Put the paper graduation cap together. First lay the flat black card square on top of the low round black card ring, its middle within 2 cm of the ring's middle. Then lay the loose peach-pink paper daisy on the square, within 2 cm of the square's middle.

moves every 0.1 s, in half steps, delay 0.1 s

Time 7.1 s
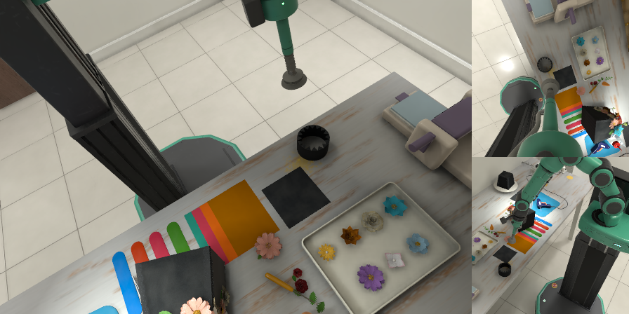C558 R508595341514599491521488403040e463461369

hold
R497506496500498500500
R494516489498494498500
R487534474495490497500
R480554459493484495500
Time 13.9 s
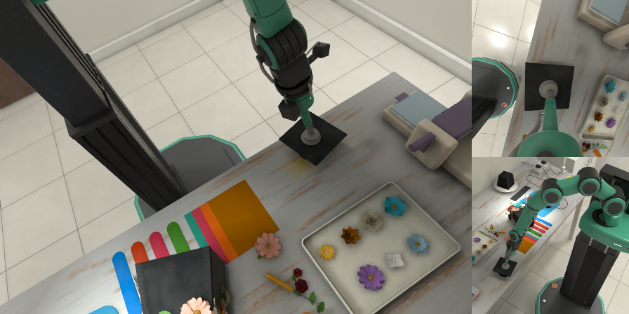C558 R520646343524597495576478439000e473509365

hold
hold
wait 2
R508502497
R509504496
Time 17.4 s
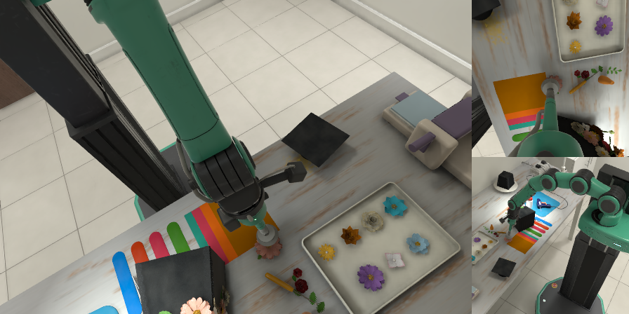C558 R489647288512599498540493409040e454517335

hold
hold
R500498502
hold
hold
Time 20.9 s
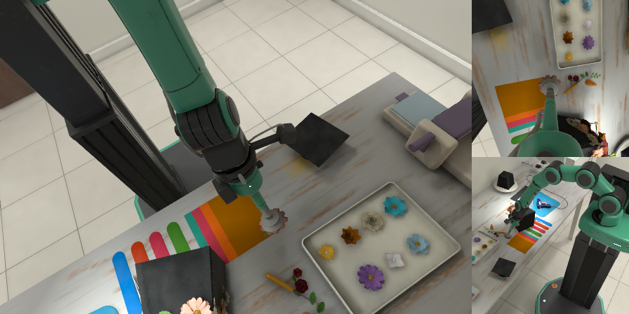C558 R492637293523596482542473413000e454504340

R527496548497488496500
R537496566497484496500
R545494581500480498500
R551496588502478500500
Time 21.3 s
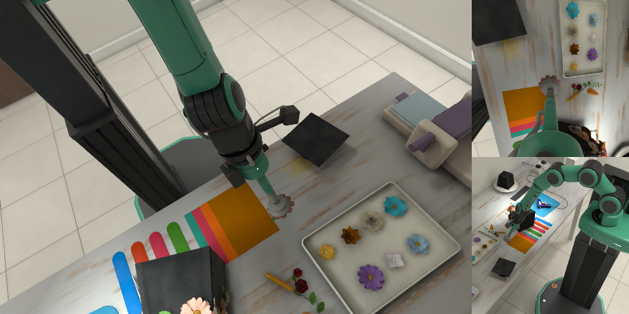C558 R498637304526595483550471418000e457503348

R551498590506476501500
R549500591511474504500
R548500587516474509500
R548502585519474513500
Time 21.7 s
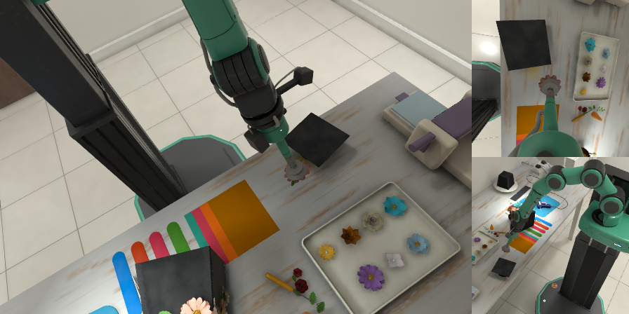C558 R509636323527596493564477427000e465501354

R545506581517476515500
R540508576515478516500
R530514555507484515500
R520520533500492512500
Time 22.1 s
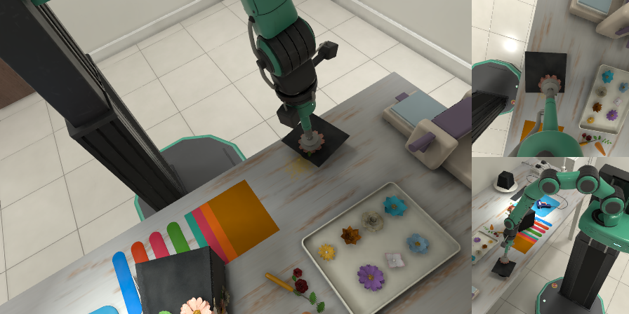C558 R518637338517598506577491436000e473502358

R509520517497498507500
R503516506
R500510502
hold
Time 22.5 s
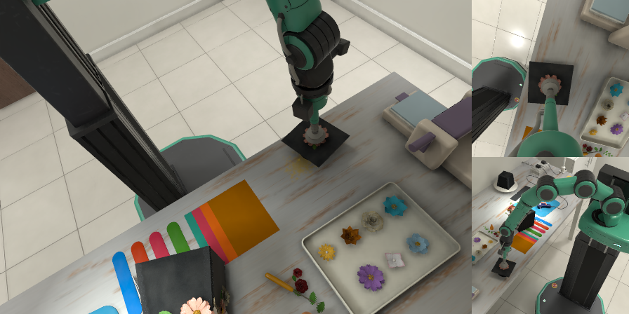C558 R521642343510599507579496439000e477507361

R500500500
hold
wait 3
R500500500
hold
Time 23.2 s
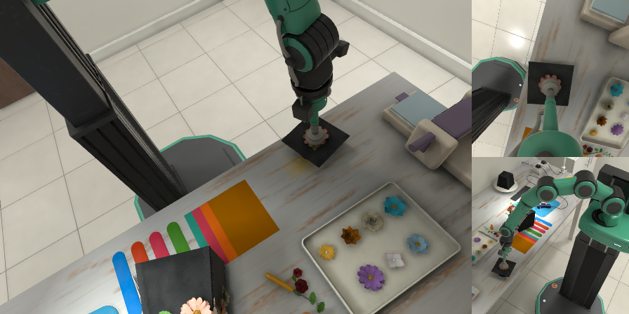C558 R521642343511599506579495439000e477507361

hold
R500500500500500500530
hold
hold
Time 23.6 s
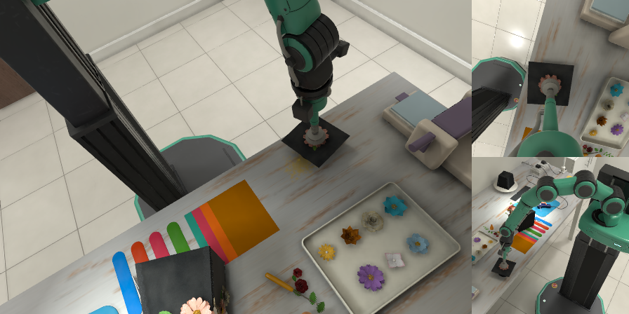C558 R521642343511599506579495439000e477507361

hold
hold
R498494500
R496484501e492490503
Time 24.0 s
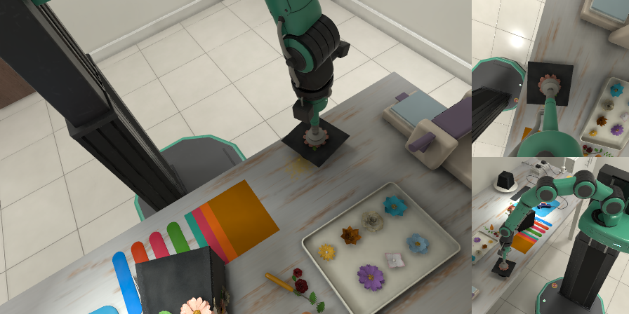C558 R521642343511599507579495439040e477507361

R494468499
R490446500497500494500
R486424503492502487500
R481418508488502480500
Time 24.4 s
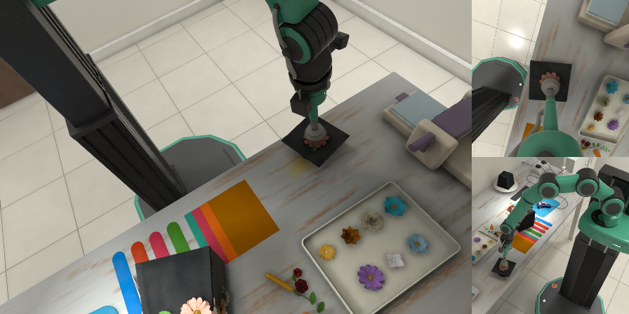C558 R520634342514599505579492439040e473496362

R479424508485502476500
R477442506486502480500
R485460505489502486500
R492478503494502491500
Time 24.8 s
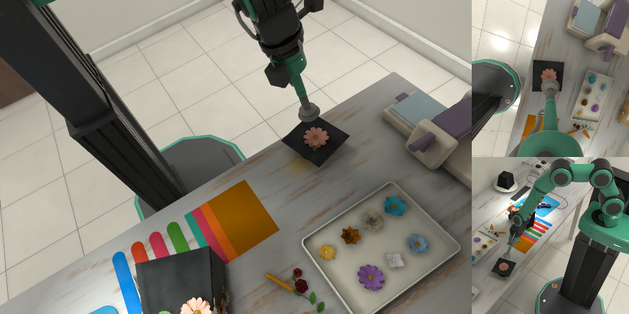C558 R515619344529596494575474439040e462484369

R496492503
hold
hold
hold
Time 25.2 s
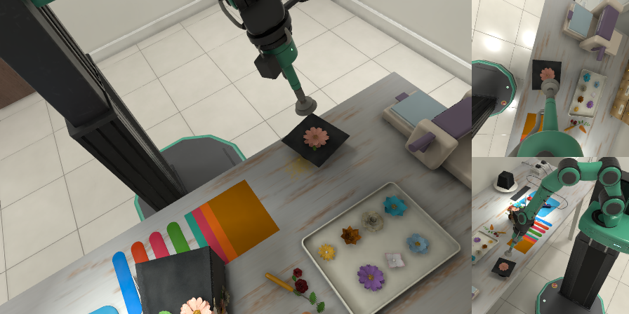C558 R515617344532595493574471439040e460484370

hold
hold
hold
hold
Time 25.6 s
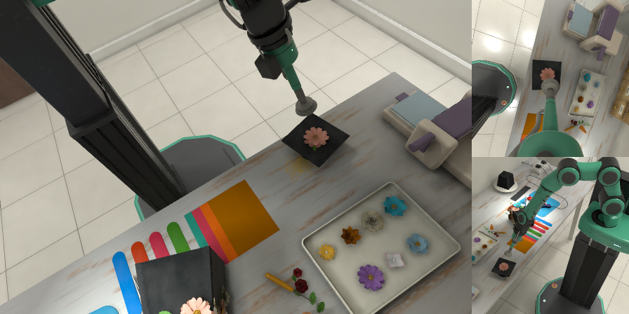C558 R515617344531595493574471439040e460484370

hold
hold
hold
hold
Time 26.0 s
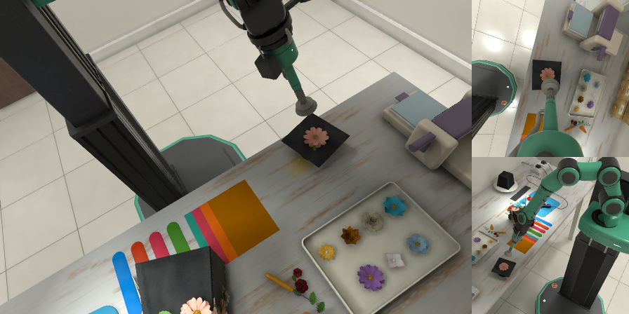C558 R515617344531595493574471439040e460484370

done
